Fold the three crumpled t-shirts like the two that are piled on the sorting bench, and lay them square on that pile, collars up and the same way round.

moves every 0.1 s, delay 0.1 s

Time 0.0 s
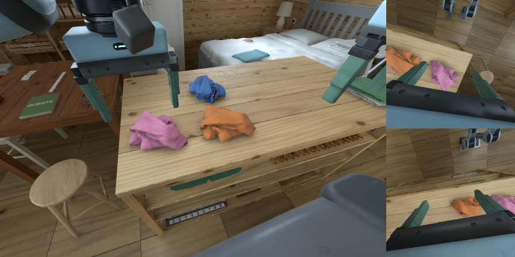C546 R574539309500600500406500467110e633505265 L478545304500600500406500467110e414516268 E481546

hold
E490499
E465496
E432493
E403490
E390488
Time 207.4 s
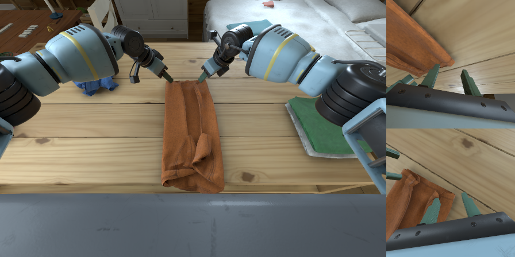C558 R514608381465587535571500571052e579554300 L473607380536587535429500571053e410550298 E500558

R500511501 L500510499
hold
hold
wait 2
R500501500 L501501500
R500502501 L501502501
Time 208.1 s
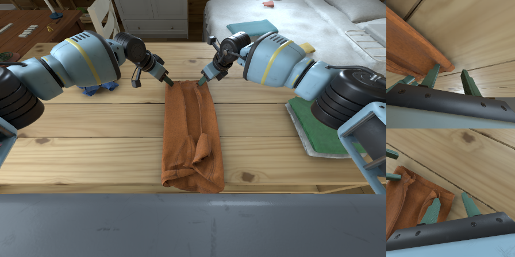C558 R514611381465587535571500571052e579555300 L473610380535587535429500571053e410552298 E500558

R499503501 L501503501
R498503501500500500493 L501503501500500500493
R498502500 L502502500
R498501498500500500492 L502501498500500500489
R498501498 L503500497
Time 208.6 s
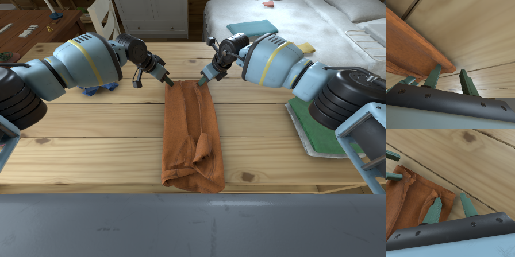C558 R513611381465587535571500571040e578556300 L474611380535587535429500571040e411553298 E500558

R498501498500500500493 L502501498500500500493
R497501498 L502501498
R497502498500500500490 L503501498500500500494
R497502498500500500490 L503501498
R498502498500500499496 L504502499500500500490
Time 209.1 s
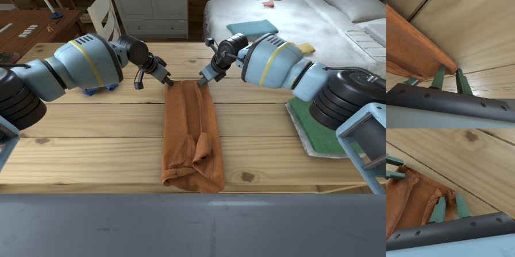C558 R511612380465587535571500571022e578556300 L475611379536587535429500571026e410553298 E500558

R497503498 L504503499500500500490
R497503498500500500492 L503503499500500500495
R496503497 L503504498
R497503498500500500497 L503504498500500501495
R497504498 L503504498
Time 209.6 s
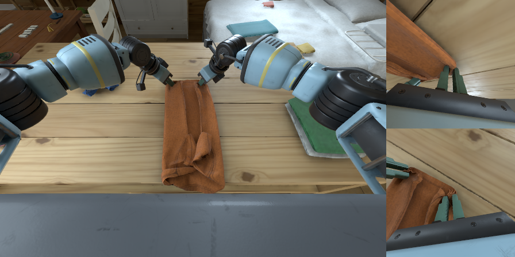C558 R510612379465587535571500571007e578556300 L477612378536586536429500571006e411553298 E500558

R497504498 L503504498
R497504498 L503504498499500500500
R497504498 L503504497
R498504498
L501505499
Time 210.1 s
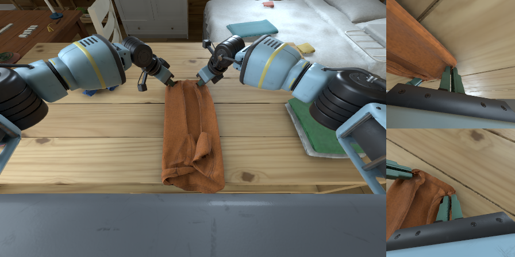C558 R509612378465586536571499571007e578556300 L478612377535587536429500571005e411553298 E500558

hold
R499504500
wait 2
R500497497499499500500 L500497497499501500500
R501488493499497500500 L500488493499503500500
R502475488499495500495 L500476489500505500500
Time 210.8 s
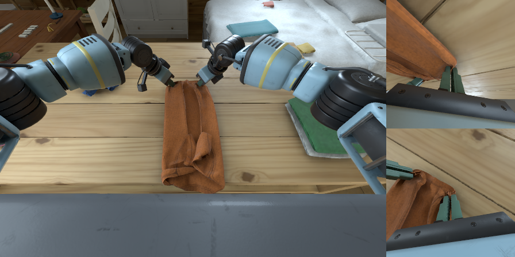C558 R509610376464587534569500572006e580555300 L478610375536587534431500572005e410552297 E500558

R503467483499493500500 L500468485500507500500
R503465479500491500500 L501465481500509500500
R503467477500490500500 L501467478500510500500
R502469476499488500500 L502468475500512500500
R502471473499487500500 L502471472499513500500e485485494
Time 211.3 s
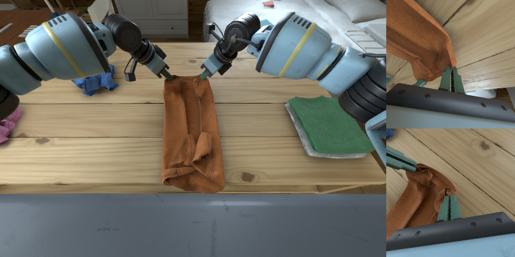C558 R510592365459587528556500583003e590548298 L479592365541587528444500583005e401545295 E500558

R502473470499486500500 L502473469499514500500
R502475467499485500500 L502475466500515500500
R502477465500484500500 L503477466500516500500
R502483463500483500500 L504481465499517500500
R501485462499483501500 L503484464499517500500
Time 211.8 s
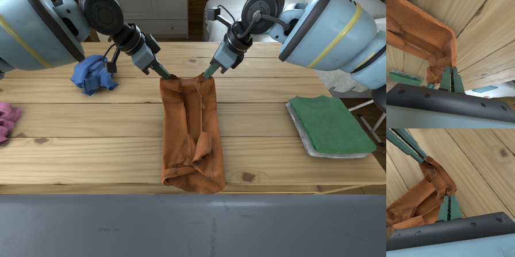C558 R512579347453587515531500595003e600543295 L480578347547587516469500595005e394539291 E500558

R500487461499482500500e513495494 L502487463499517500500e489495493
R500489461499482500500 L502491463500518500500
R501491460499482500500 L503494462500518500500
R503494459500482501500 L504497463499518500500
R503500458499481500500 L505500463499518500500e496501497
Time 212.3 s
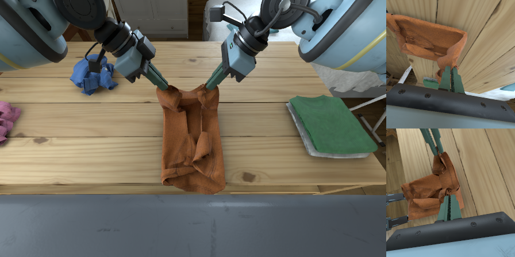C558 R512573326450587499499500600003e606541291 L482573326550587500501500600005e389538287 E500558

R503503458499481500500 L504502462499518500500
R502505459499482500500 L503504461500518500500
R503508460500482500500 L502508460500518500500
R503510461500482500500 L502510461499518500500e497506497
R502514462499483500500 L501514463499518500500
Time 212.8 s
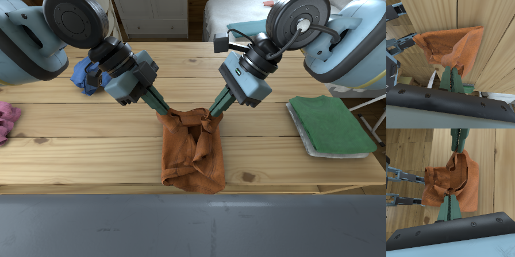C558 R514577304454587483466500594003e610546288 L483577306547587483534500594005e387541286 E500558

R502518462499483500500 L500518465500517500500
R502523464499484500500 L501523467499515500500
R502524468500485500500 L503523469499514500500e501511501
R502526471500487500500 L503526471500514500500
R501528472500487500500 L502529474500513500500
